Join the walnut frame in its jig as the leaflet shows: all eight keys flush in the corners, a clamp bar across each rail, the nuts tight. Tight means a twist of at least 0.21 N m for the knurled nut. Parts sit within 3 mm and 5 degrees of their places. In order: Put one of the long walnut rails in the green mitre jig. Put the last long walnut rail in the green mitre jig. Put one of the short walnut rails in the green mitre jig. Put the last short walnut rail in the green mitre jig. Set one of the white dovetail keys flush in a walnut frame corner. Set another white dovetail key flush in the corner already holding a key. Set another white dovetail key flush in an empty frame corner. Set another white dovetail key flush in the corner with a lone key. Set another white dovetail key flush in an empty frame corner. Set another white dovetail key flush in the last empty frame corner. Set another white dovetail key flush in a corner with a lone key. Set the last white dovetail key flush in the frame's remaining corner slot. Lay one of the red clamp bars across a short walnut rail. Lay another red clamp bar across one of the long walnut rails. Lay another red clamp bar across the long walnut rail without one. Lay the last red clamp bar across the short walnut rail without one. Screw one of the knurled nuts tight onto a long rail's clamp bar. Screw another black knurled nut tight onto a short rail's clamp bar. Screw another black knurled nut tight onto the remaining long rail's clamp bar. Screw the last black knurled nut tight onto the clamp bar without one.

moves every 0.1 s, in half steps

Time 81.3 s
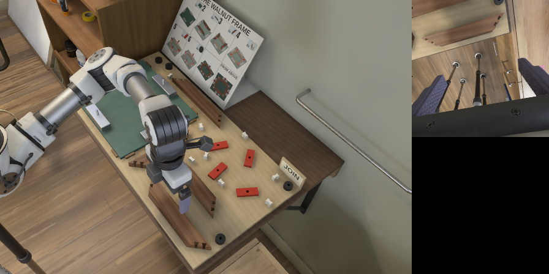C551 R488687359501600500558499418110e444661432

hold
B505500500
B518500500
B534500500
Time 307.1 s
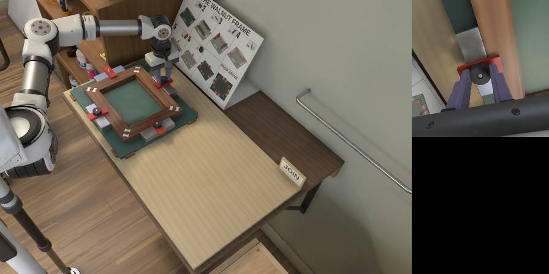C551 R472739508501600501411501455029e390667470

R500500500500622500500
R500500500500622500500
R500500500500620500500
R500500500500620500500
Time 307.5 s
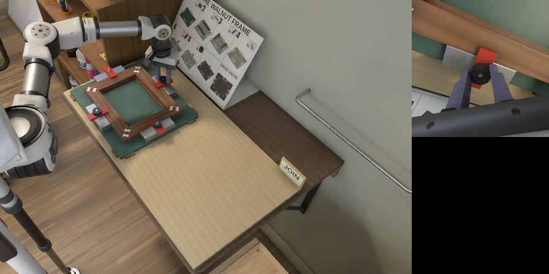C551 R472739508500600501408500540029e390671470

R500500500500620500500
R500500500500622500500
R500500500500622500500
R500500500500620500500
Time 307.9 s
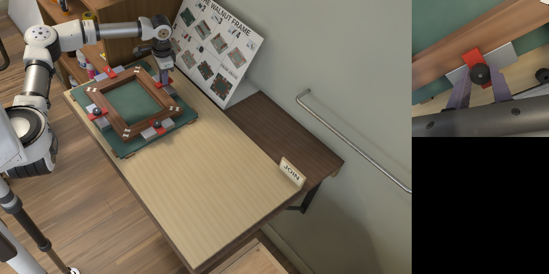C551 R472739508500600501472499596029e389674471

R500500500500620500500
R500500500500622500500
R500500500500622500500
R500500500500620500500
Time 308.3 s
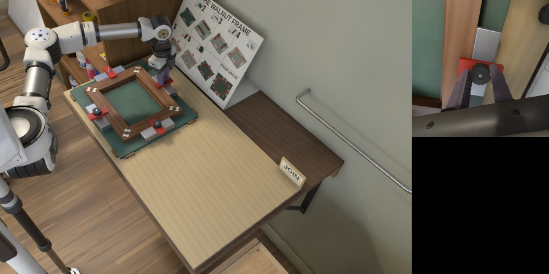C551 R472740508500600501556499583029e389676471

R500500500500620500500
R500500500500620500500
R500500500500622500500
R500500500500622500500
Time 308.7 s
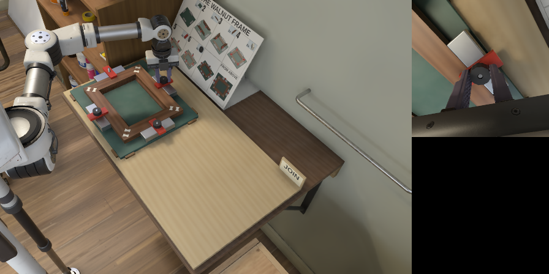C551 R472740508501600501599499511029e389678471

R502500501500620500500
R502500501500620500500
R502500501500622500500
R502500501500614500515
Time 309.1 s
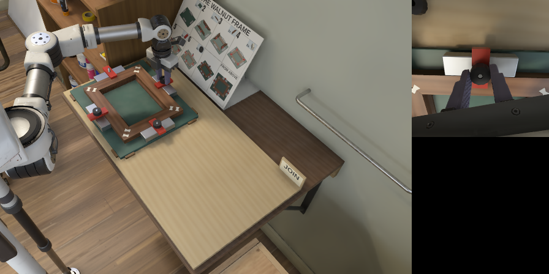C551 R472740508501600501572500431029e388679471

R502500501500572500508
R502500501500528500500
hold
hold
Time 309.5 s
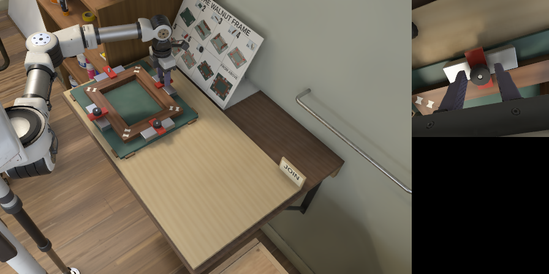C551 R472740508501600501556500417044e389680471

hold
hold
hold
hold
hold
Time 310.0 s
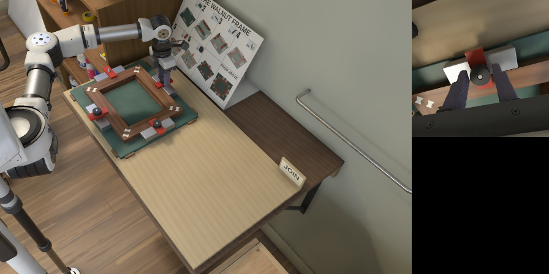C551 R472740508501600501556500417037e389680471

R500500500500452500500
R500500500500402500500
R500500500500380500500
R498500499500380500500e498498499
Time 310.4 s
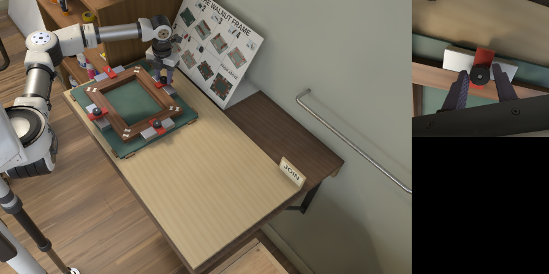C551 R472740508500600501595500469037e389679471

R500500500500380500500
R500500500500380500500
R500500500500380500500
R500498500500378500500
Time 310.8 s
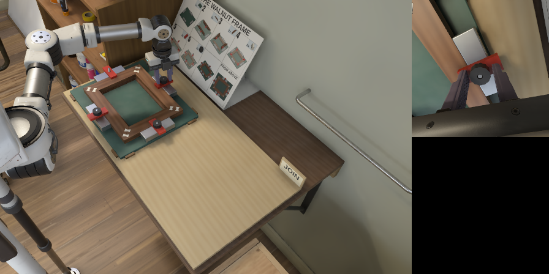C551 R472740508500600501585499553037e389678471

R500498500500378500500
R500500500501380498500
R500502500501380498500
R500500500500380500500
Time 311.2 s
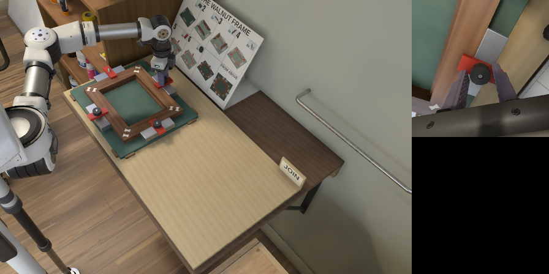C551 R472740508501600501514499599037e389676471

R500498500500380500500
R500500500500380500500
R500500500500378500500e502498501
R500500500500378500500
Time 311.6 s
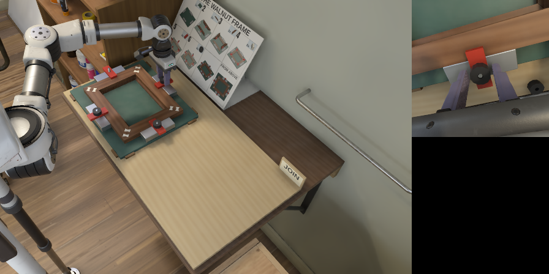C551 R472739508500600501433500574037e389674471

R500500500500380500500
R500500500500380500500
R500500500500380500500
R500500500500380500500
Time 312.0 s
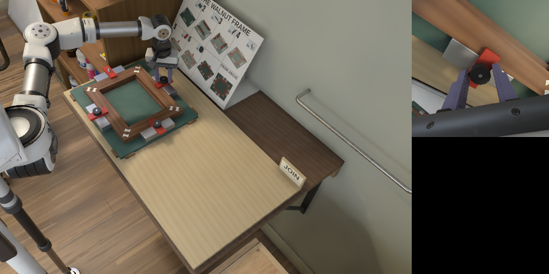C551 R472740508501600501400501497037e390671470

R500500500500378500500
R500500500500378500500
R500500500500380500500
R500500500500388500463
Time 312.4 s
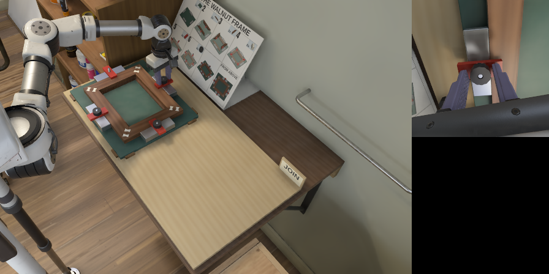C551 R472740508501600501438501422037e390668470

R500500500500428500500
R500500500500472500500
R500500500
R500500500500508500500
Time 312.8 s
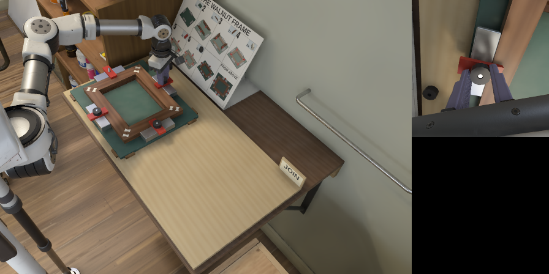C551 R472740508501600501456501410029e391666469

R500500500500548500500
R500500500500592500500
R500500500500616500500
R500500500500620500500
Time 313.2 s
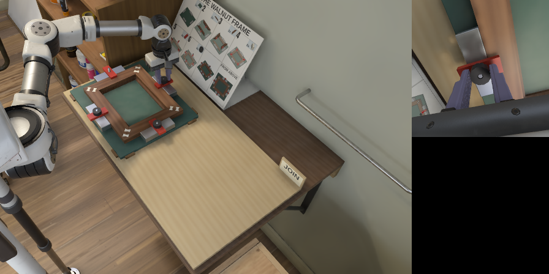C551 R472740508501600501410501455029e390668470

R500500500500622500500
R500500500500622500500
R500500500500620500500
R500500500500620500500
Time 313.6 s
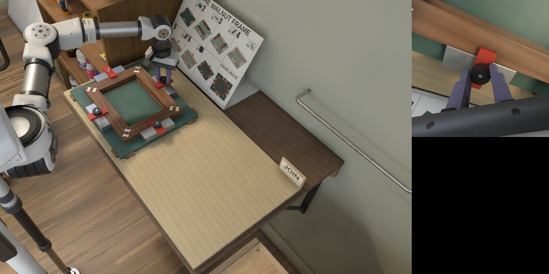C551 R472740508500600501408500540029e390672470

R500500500500620500500
R500500500500622500500
R500500500500622500500
R500500500500620500500
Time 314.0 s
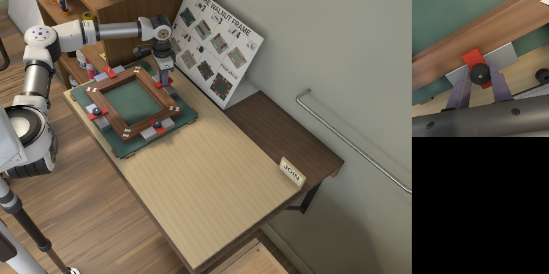C551 R472740508500600501472499596029e389674471

R500500500500620500500
R500500500500622500500
R500500500500622500500
R502500501500620500500
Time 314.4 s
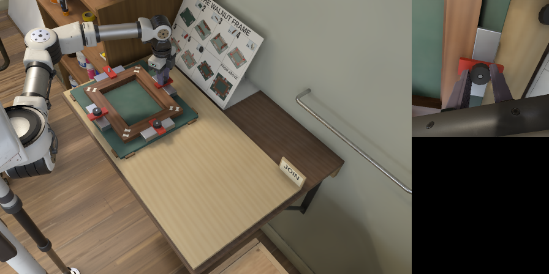C551 R472740508500600501556499583029e389676471

R502500501500620500500
R500500500500620500500
R500500500500622500500
R500500500500622500500
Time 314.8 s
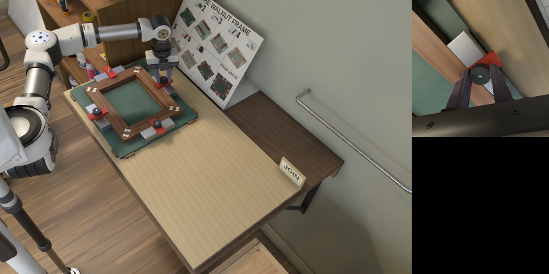C551 R472740508501600501599499511029e388678471

R502500501500620500500
R502500501500620500500
R502500501500622500500
R500500500500614500514
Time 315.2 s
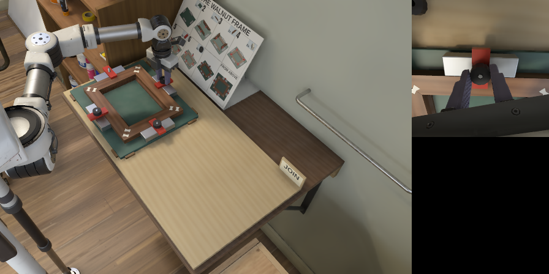C551 R472740508501600501573500431029e388680471

R500500500500572500508
R500500500500528500500
hold
hold
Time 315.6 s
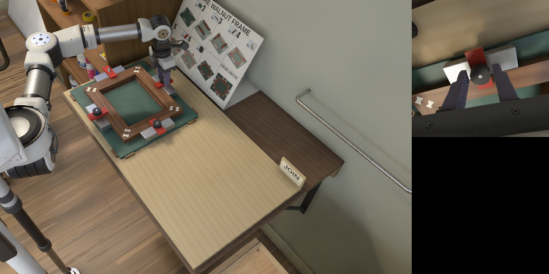C551 R472740508501600501556500417037e388680471

hold
R500500500500492500500
R500500500500452500500
R500500500500408500500
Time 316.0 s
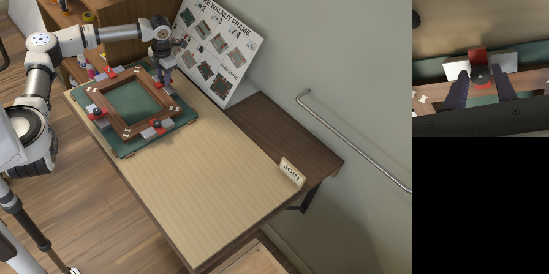C551 R472740508501600501573500432037e388680471

R500500500500384500500
R500500500500380500500e502500501
R500500500500378500500
R500500500500378500500
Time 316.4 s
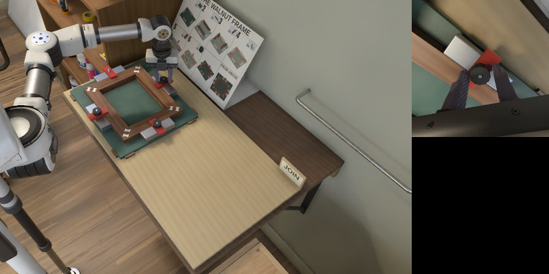C551 R472740508500600501599499512037e389679471

R500500500500380500500
R500500500500380500500
R500500500500380500500
R500500500500378500500
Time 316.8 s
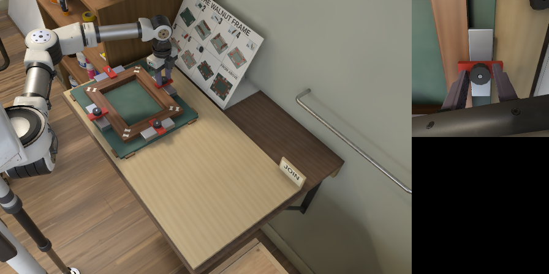C551 R472740508500600501555499584037e389677471

R500500500501378498500
R500500500501380498500
R500500500500380500500
R500500500500380500500
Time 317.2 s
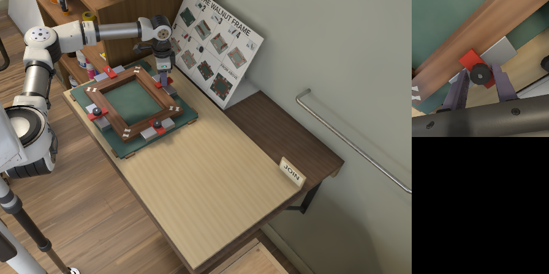C551 R472740508500600501471499596037e389675471

R500500500500380500500
R500500500500380500500
R500500500500378500500
R500500500500378500500
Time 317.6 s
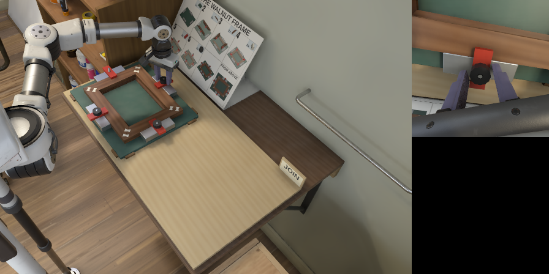C551 R472740508500600501408500539037e390672470

R500500500500380500500e501492498
R500500500500380500500
R500500500500380500500
R500498500500380500500
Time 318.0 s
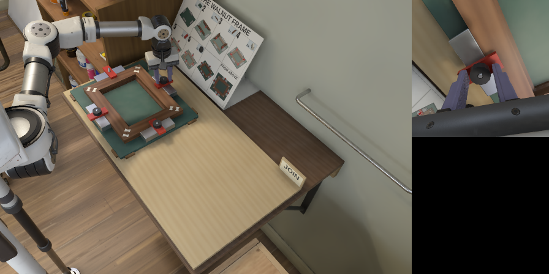C551 R472740508501600501411501455037e390670470

R501498498500380500500
R500500500500386500463
R502500501500426500500
hold
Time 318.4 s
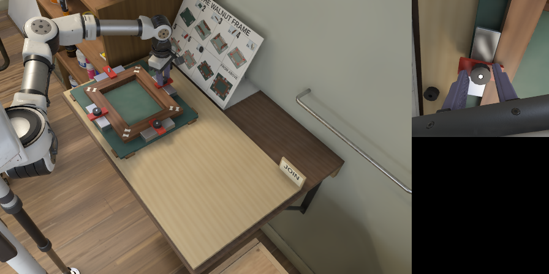C551 R472740508501600501456501410031e391666469

hold
hold
hold
hold
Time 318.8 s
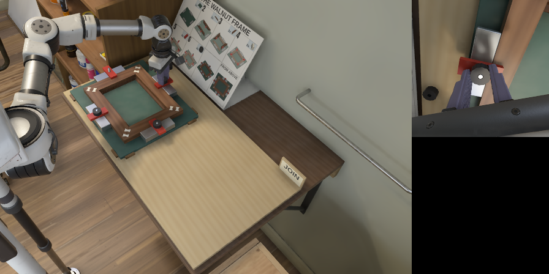C551 R472740508501600501456501410027e391666469

hold
R499500502500548500500
R500500500500596500500
R500500500500620500500
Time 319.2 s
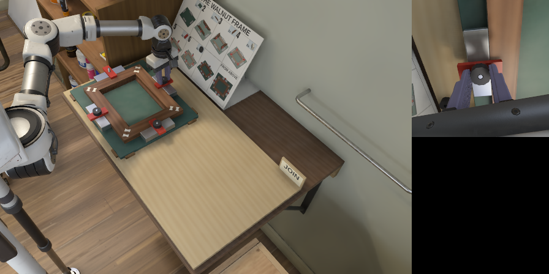C551 R472740508500600501422501437027e391668470

R500500500500622500500
R499500502500620500500
R499500502500620500500
R501500502500620500500
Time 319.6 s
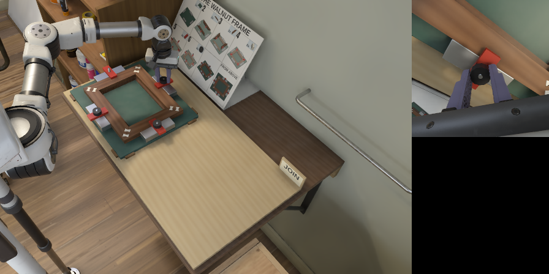C551 R472740508500600501402500519027e390671470

R502500501500622500500
R502500501500622500500
R502500501500620500500
R502500501501620498500
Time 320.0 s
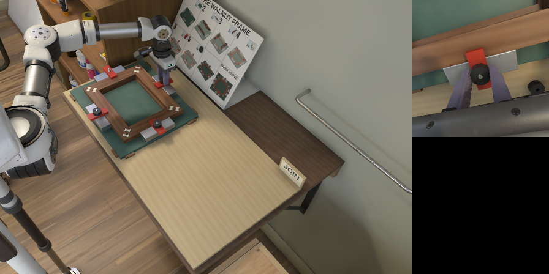C551 R472740508500600501451499587027e389674471

R502500501500622500500
R502500501500622500500
R502500501500620500500
R502500501498620499500
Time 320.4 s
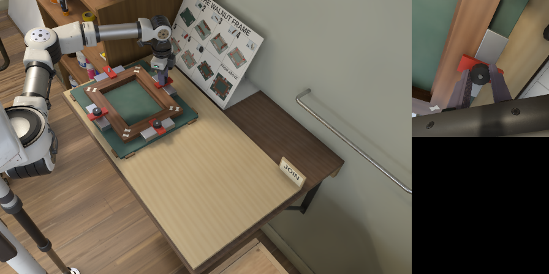C551 R472740508500600501536499593027e389676471

R502500501498622499500
R502500501500622500500
R502500499500620500500
R502500499500620500500
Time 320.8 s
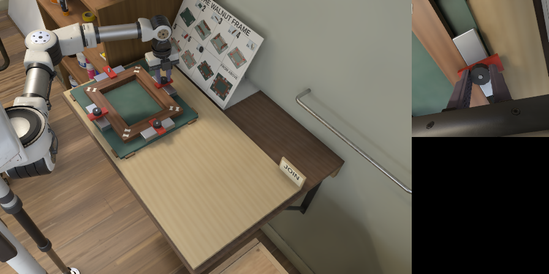C551 R472740508501600501595499533027e389678471

R502500499500622500500
R501500498500622500500
R501500498500620500500
R501500498500620500500
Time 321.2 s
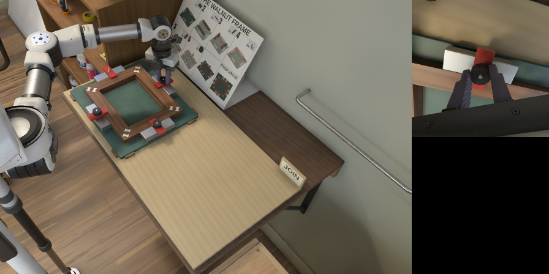C551 R472740508501600501586500449027e388679471

R501500498500614500514
R500500500500574500510
hold
hold
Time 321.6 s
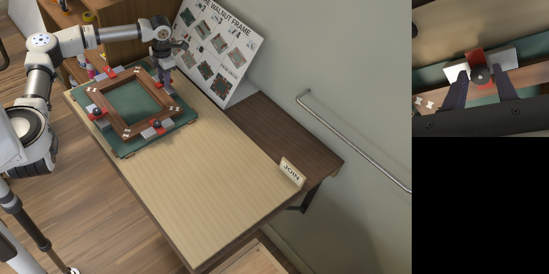C551 R472740508501600501556500417037e388680471

R500500500500492500500
R500500500500452500500
R500500500500408500500
R500500500500386500500
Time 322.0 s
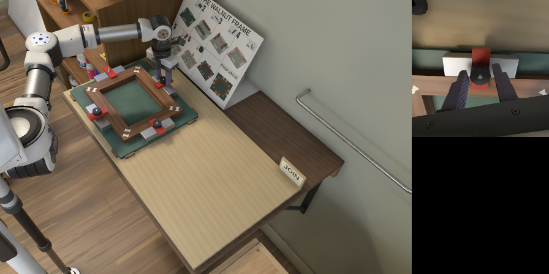C551 R472740508501600501586500449037e388680471

R500500500500382500500e502500501
R500500500500382500500
R500502500500382500500
R500500500500382500500
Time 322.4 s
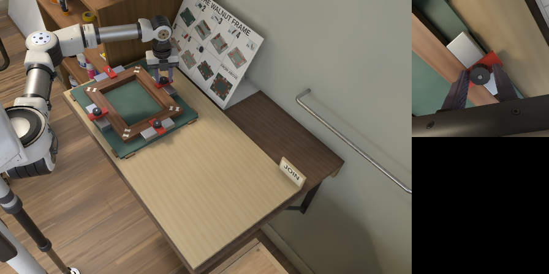C551 R472740508500600501595499531037e389679471

R500500500500382500500
R500500500500382500500
R500500500501382498500
R500500500501380498500
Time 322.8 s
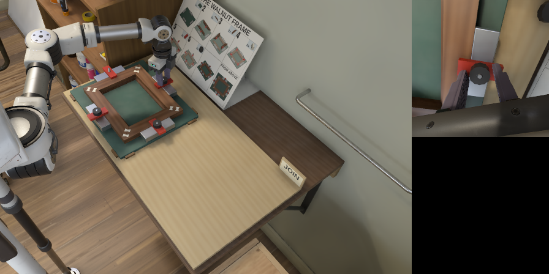C551 R472740508501600501539499592037e389677471

R500500500500380500500
R500500500498382499500
R500500500500382500500
R500500500500382500500
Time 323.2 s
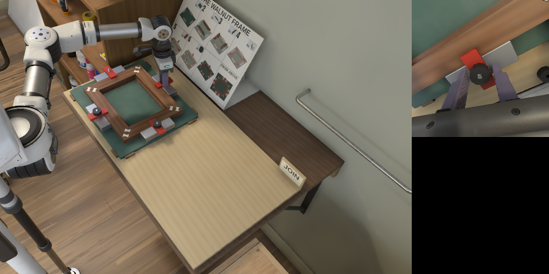C551 R472740508500600501456499590037e389675471

R501498498500382500500
R500500500500382500500
R500500500500382500500e501490498
R500500500500382500500
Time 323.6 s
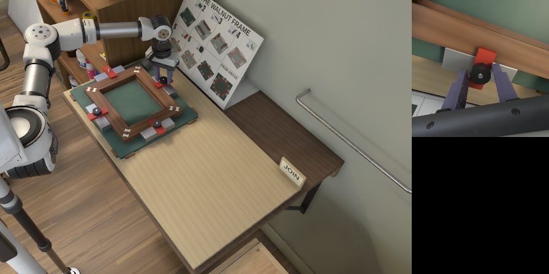C551 R472740508501600501403500526037e390672470

R500500500500382500500
R500500500500380500500
R500500500500388500463
R500498500500430500500
